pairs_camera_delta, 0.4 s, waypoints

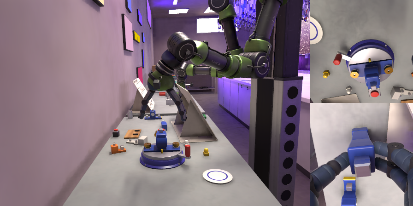R 188 -12 1616, 4 98 18, 10 17 -98, 24, tips 0 -20 144, 12 21 146, -12 21 146. L 25 42 775, 4 98 18, -96 -1 29, 126, tips 0 75 145, 12 -74 147, -12 -74 147. Base. Camera 415, -4 -98 -18

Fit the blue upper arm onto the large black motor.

R: position x=-4 y=-24 z=+1 grip=-15 thumb thumb_x=+0 thumb_y=+26 thumb_z=-13 index index_x=+0 index_y=-23 index_z=-9 middle middle_x=+0 middle_y=-23 middle_z=-9 | L: position x=+0 y=+0 z=+0
